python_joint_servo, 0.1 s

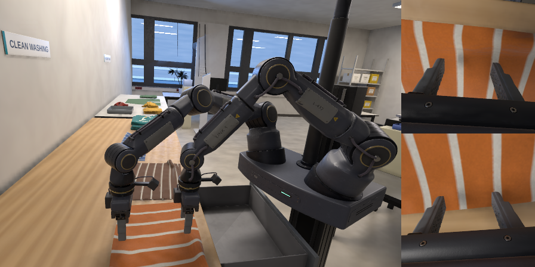R joints -5 79 -1 41 -21 63 35, 663 -125 851, 0 1 -100, 35 94 0, 64. L joints -42 72 -20 80 3 38 10, 486 -67 850, 3 -1 -100, 34 94 0, 64. Torso joints 592. Base. Camera 796 453 1318, -53 -80 -28, -84 53 7
right.servo_j([-0.086, 1.374, -0.016, 0.716, -0.369, 1.108, 0.611])
right.gripper.move(0.064)
left.servo_j([-0.724, 1.262, -0.355, 1.397, 0.060, 0.665, 0.181])
left.gripper.move(0.064)
torso.move(0.592)
base.move(0.000, 0.000, 0.000)

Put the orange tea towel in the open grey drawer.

right.servo_j([-0.084, 1.379, -0.018, 0.715, -0.371, 1.098, 0.611])
left.servo_j([-0.722, 1.273, -0.353, 1.384, 0.061, 0.674, 0.182])
